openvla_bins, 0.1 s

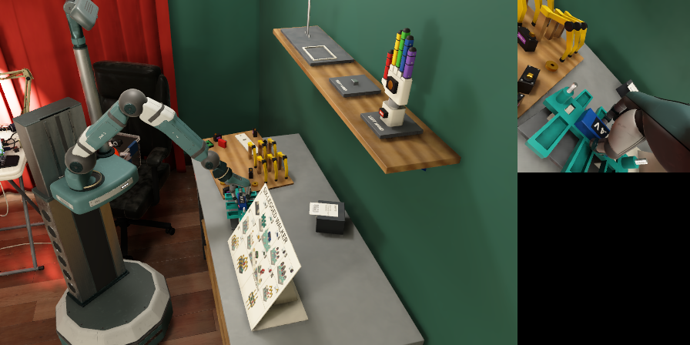R -71 114 1876, 3 87 50, 99 -9 9, 14, tips 15 27 124, 15 68 125, 6 45 63. Base. Camera 1258, 0 -81 -58

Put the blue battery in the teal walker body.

128 130 129 128 128 128 0 128 128 128 128 128 128 128 128 128 128 128 128
